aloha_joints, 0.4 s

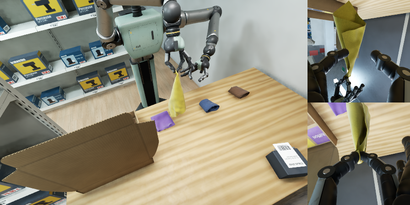R joints 142 -3 -118 80 -72 36 93, 577 22 403, 33 -9 -94, 25 97 0, 0, tips 0 -7 145, 23 78 145, 0 6 148, -23 78 145. L joints 79 89 -101 130 -4 9 -19, 508 194 230, 57 -76 -31, 80 59 1, 38, tips 0 30 144, 23 -99 133, 0 -25 146, -23 -99 133. Torso joints 734. Base. Camera 1082 -229 805, -65 15 -74, 35 93 -12
[1.375, 1.554, -1.755, 2.272, -0.072, 0.152, -0.331, 0.30, 0.000, 0.030, 0.144, 0.023, -0.099, 0.133, 0.000, -0.025, 0.146, -0.023, -0.099, 0.133, 2.481, -0.053, -2.057, 1.401, -1.262, 0.635, 1.629, 0.00, 0.000, -0.007, 0.145, 0.023, 0.078, 0.145, 0.000, 0.006, 0.148, -0.023, 0.078, 0.145, 0.734, 0.000, 0.000, 0.000]

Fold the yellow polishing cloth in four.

[1.210, 1.466, -1.867, 2.429, 0.325, -0.232, -0.499, 0.26, 0.000, 0.027, 0.145, 0.023, -0.103, 0.129, 0.000, -0.022, 0.146, -0.023, -0.103, 0.129, 2.481, -0.054, -2.058, 1.401, -1.262, 0.635, 1.629, 0.00, 0.000, 0.006, 0.140, 0.023, 0.078, 0.145, 0.000, -0.013, 0.138, -0.023, 0.078, 0.145, 0.734, 0.000, 0.000, 0.000]
